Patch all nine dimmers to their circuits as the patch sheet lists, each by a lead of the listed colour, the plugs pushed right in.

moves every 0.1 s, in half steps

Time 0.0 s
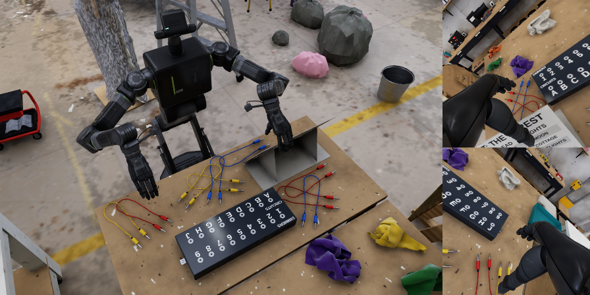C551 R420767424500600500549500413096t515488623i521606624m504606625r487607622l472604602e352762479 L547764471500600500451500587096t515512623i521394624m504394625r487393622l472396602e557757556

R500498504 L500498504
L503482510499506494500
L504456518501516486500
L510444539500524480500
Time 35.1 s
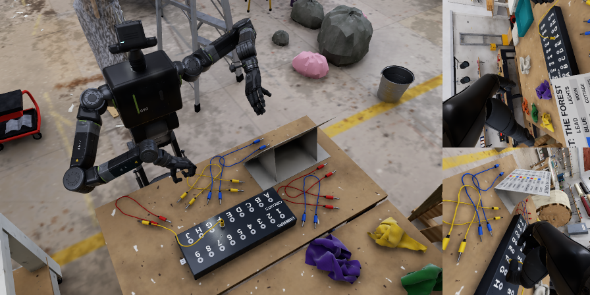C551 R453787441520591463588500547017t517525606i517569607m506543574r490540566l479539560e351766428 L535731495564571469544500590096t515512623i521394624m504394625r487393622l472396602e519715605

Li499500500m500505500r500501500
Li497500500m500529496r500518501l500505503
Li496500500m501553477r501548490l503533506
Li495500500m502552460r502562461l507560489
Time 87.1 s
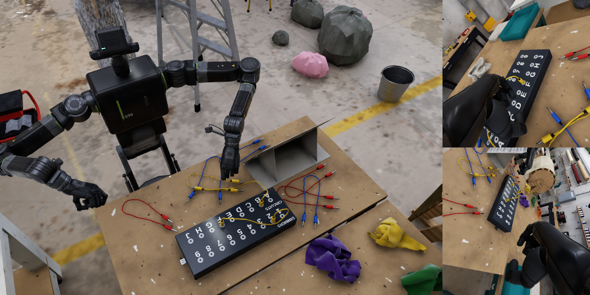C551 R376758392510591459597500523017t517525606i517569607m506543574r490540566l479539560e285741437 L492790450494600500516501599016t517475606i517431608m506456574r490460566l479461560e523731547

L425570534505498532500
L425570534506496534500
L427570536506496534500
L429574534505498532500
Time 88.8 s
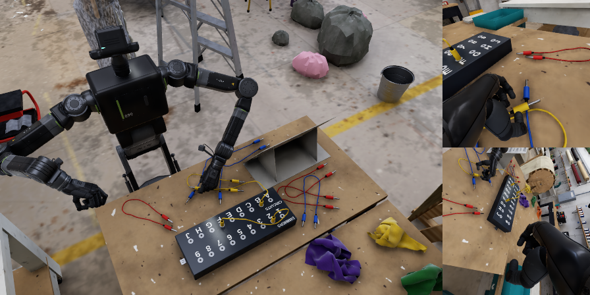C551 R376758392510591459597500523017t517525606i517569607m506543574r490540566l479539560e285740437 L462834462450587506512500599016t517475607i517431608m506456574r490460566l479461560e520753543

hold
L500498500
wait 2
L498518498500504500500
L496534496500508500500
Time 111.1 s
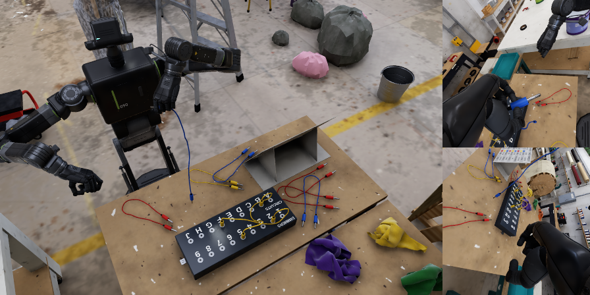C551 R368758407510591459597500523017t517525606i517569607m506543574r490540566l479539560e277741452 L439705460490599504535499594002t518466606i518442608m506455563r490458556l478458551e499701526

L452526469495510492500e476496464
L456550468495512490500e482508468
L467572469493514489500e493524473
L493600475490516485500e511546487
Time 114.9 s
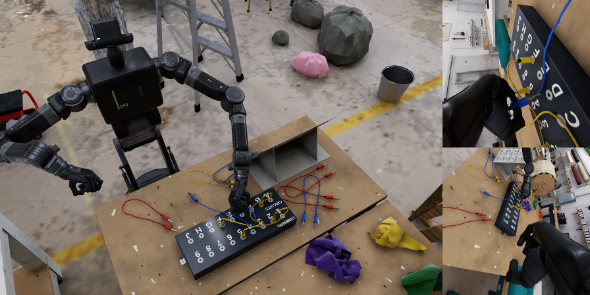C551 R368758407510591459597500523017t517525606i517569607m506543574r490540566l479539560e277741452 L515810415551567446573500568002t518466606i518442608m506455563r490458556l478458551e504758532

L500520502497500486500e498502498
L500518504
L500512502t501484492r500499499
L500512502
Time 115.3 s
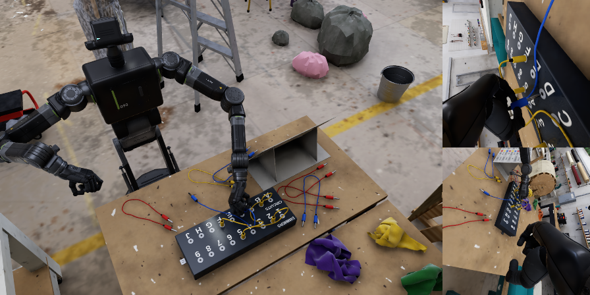C551 R368758407510591459597500523017t517525606i517569607m506543574r490540566l479539560e277740452 L515814415555564445573496568002t518466606i518442608m506455563r490457556l478458551e503759531

L498508502
L498506504
L497504506
L493504511
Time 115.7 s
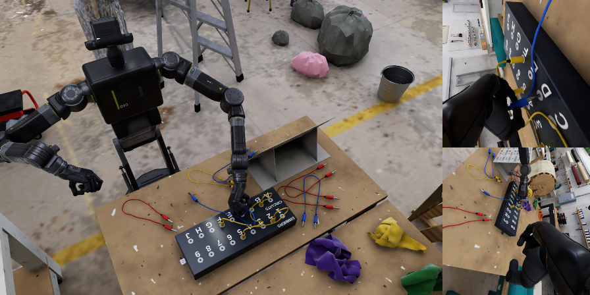C551 R368758407510591459597500523017t517525606i517569607m506543574r490540566l479539560e277740452 L515815415555563445573496568002t518466606i518442608m506455563r490457556l478458551e503760531

L493504511
Li504518488
L499506506
hold
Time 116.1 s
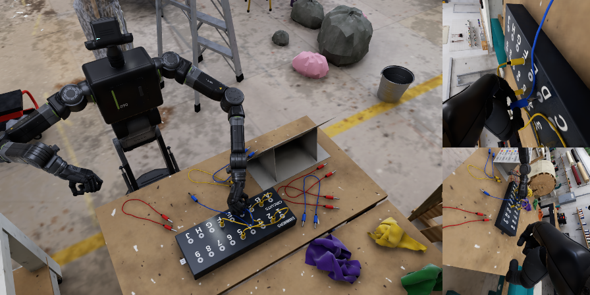C551 R368758407510591459597500523017t517525606i517569607m506543574r490540566l479539560e277741452 L514815416555563445573497568002t517466606i518442608m506455563r490457556l478458551e503760532

hold
hold
hold
hold
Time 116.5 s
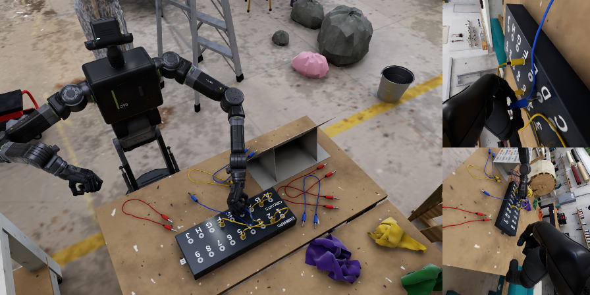C551 R368758407510591459597500523017t517525606i517569607m506543574r490540566l479539560e277741452 L514815416555563445573497568002t517466606i518442608m506455563r490457556l478458551e503760532

L501498506
L501492506
L503486506
L502482504
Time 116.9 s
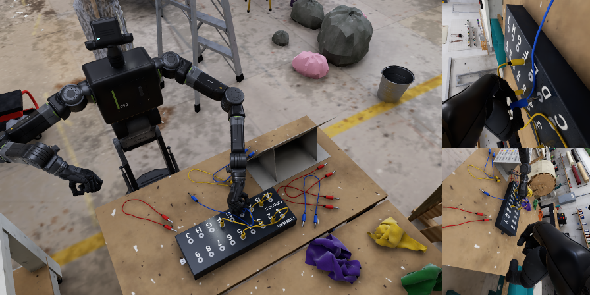C551 R368758407510591459597500523017t517525606i517569607m506543574r490540566l479539560e277741452 L514815417555564445573496568002t517466606i518442608m506455563r490457556l478458551e504759532

L500484502
hold
hold
hold
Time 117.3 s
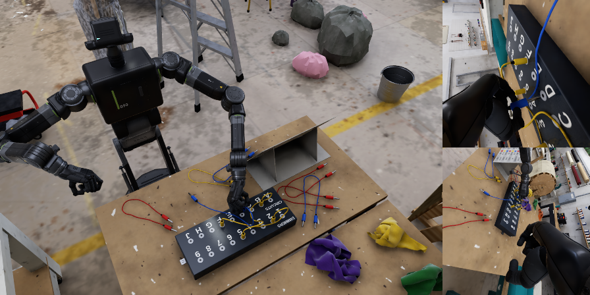C551 R368758407510591459597500523017t517525606i517569607m506543574r490540566l479539560e277740452 L514813417555564445573496568002t517466606i518442608m506455563r490457556l478458551e504759533

L502498500494500501500
L502498498490500501500
L504500498488500503500
L504498498488500503500
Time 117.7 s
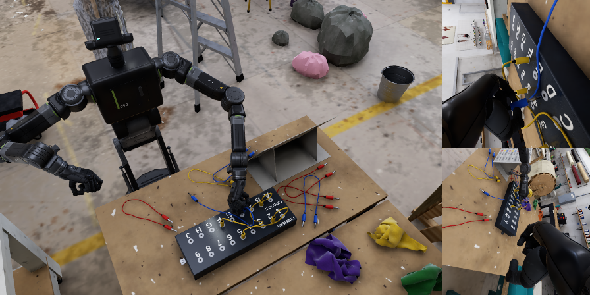C551 R368758407510591459597500523017t517525606i517569607m506543574r490540566l479539560e277740452 L515813416554561442573501568002t517466606i518442608m506455563r490457556l478458551e504760533

L504504500
L502508502
L498510502
L498510502
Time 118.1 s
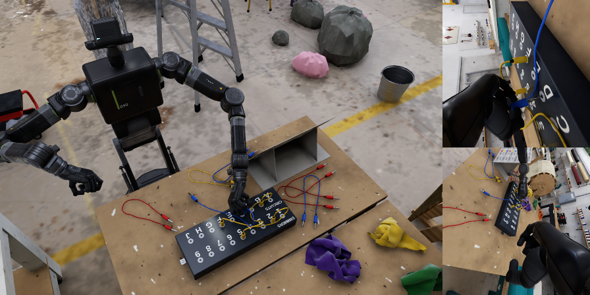C551 R368758407510591459597500523017t517525606i517569607m506543574r490540566l479539560e277740452 L515815415553560440573503568002t517466606i518442608m506455563r490457556l478458551e503761533

L498508502
L499508506
L495508509500500500500
L493508513
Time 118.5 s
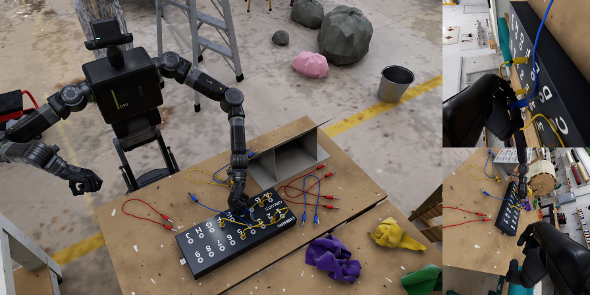C551 R368758407510591459597500523017t517525606i517569607m506543574r490540566l479539560e277741452 L514815416554559440573503568002t516466606i518442608m506455563r490457556l478458551e503762533

hold
hold
L498498502
hold
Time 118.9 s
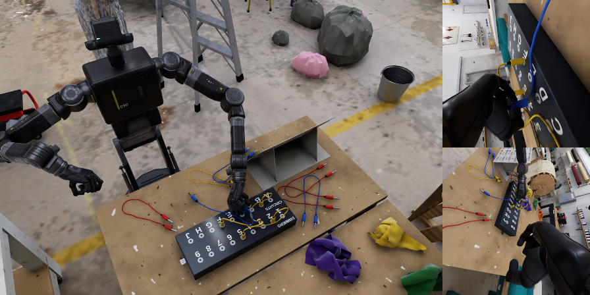C551 R368758407510591459597500523017t517525606i517569607m506543574r490540566l479539560e277741452 L514816417554560440573503568003t517466606i518442608m506455563r490457556l478458551e503762534

hold
hold
L493506509504500504500
L489516513511500507500
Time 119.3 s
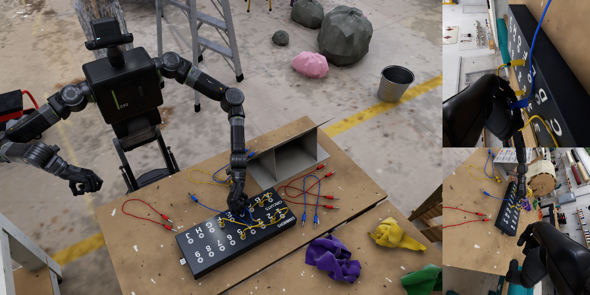C551 R368758407510591459597500523017t517525606i517569607m506543574r490540566l479539560e277740452 L513817417553561441573503568003t516466606i518442608m506455563r490457556l478458551e503762534

L491528513515500508500
L497538508517500506500e492500483
L499544508513500505500t504482490i504518489e490506483
L501542506e491512489
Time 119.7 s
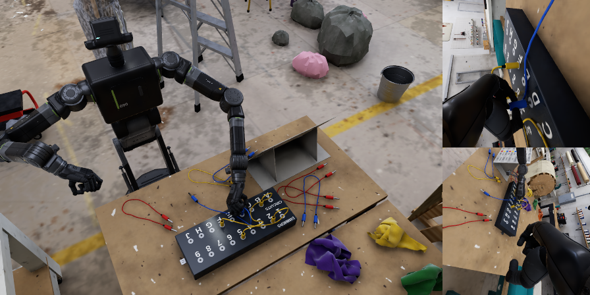C551 R368758408510591459597500523017t517525606i517569607m506543574r490540566l479539560e277740452 L512821418550567446573501569003t515466606i518442608m506455563r490457555l478458551e503761532

L499542506
hold
hold
hold
L500510504t505483491
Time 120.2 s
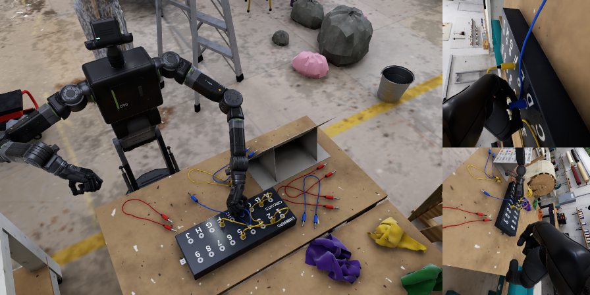C551 R368758408510591459597500523017t517525606i517569607m506543574r490540566l479539560e277741452 L512823418550567446573501569003t515466606i518442608m506455563r490457555l478458551e502763532

L500504502t504489495i503512492m500500502r500501502l500501501
L500498502t503500498i500500497m500502507r500501504l501502506
L496494504t502507501i499490499m500501507r500502508l501502505
L488474515t501507499i497489499m500500506r500501506
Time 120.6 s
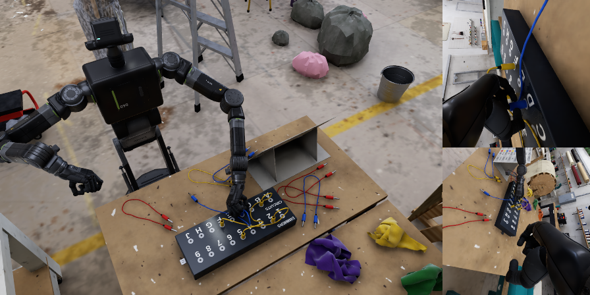C551 R368758407510591459597500523017t517525606i517569607m506543574r490540566l479539560e277741452 L512822419550568447573500569009t517470606i519436607m506457569r490459561l479461556e503762532

L479448526t500508501i497491501m500500506r500501504l500500502
L475424533507500505500i499497500m500500504r500500503
L473410533513500513500t500502501i499500500l500500502
L479400530518500518500r500500502l500500502
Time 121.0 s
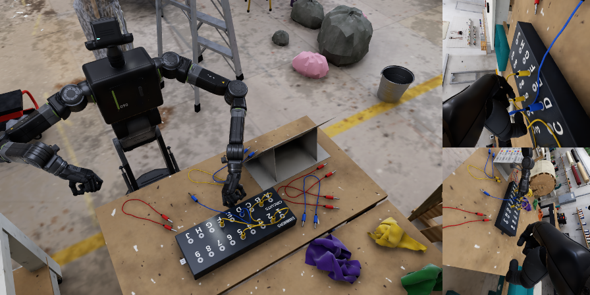C551 R368758408510591459597500523017t517525606i517569607m506543574r490540566l479539560e277741452 L507807425547573451573500569017t517476606i517431608m506457574r490459565l479461558e508755538

L485402534522500522500e520440514
L499410548525502524500l500500501
L513422563524502522500
L526438576520500520500
